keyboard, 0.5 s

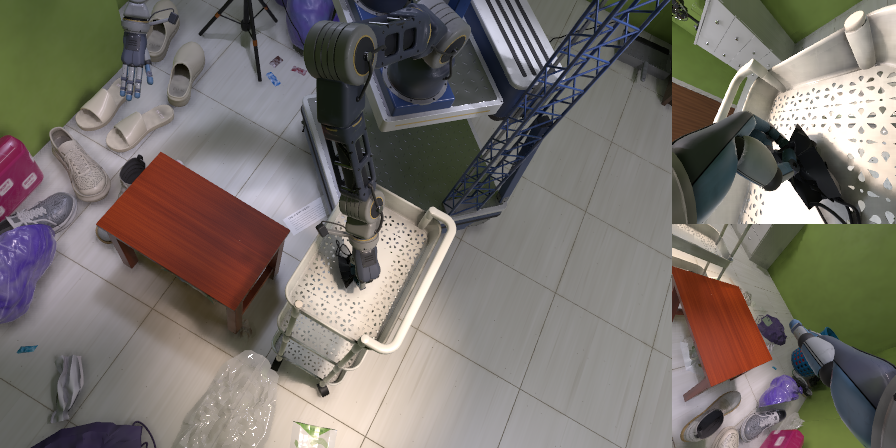R -307 1209 927, 1 99 -11, -8 -10 -99, 27, tips 47 87 62, 22 122 80, 4 131 84, -14 119 85. L 239 1197 414, -2 100 5, -36 -5 93, 0, tips 15 -32 90, 16 -44 92, 6 -38 52, -8 -36 47. Camera 1842, 14 90 41, 99 -16 0

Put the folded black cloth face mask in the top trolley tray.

R> x1 L> d11 f16 s27
